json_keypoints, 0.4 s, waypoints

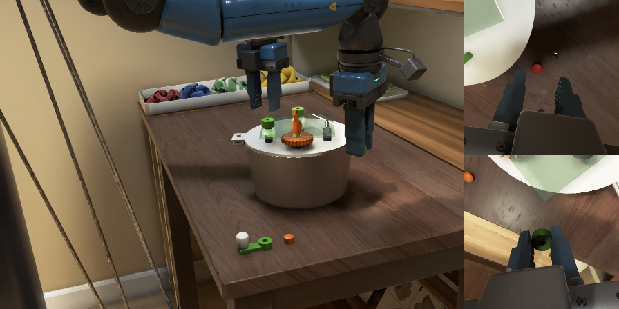R 508 -233 142, -1 0 -100, 77 64 0, 22. L 439 45 150, 0 0 -100, -59 81 -1, 36. Base. Camera 129 -961 447, 21 91 -36, 96 -25 -8
{"right": {"points": [508.3, -233.5, 261.6, 491.3, -246.6, 141.7, 523.9, -219.4, 141.6]}, "left": {"points": [438.8, 45.4, 270.2, 422.7, 67.5, 150.1, 456.0, 22.2, 150.4]}, "base": [0.0, 0.0, 0.000]}

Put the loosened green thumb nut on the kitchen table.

{"right": {"points": [510.7, -249.4, 158.5, 494.3, -250.9, 38.5, 526.9, -248.2, 38.4]}, "left": {"points": [464.2, -36.6, 311.9, 467.7, -8.9, 191.8, 459.3, -64.5, 191.9]}, "base": [0.3, 0.4, 0.000]}
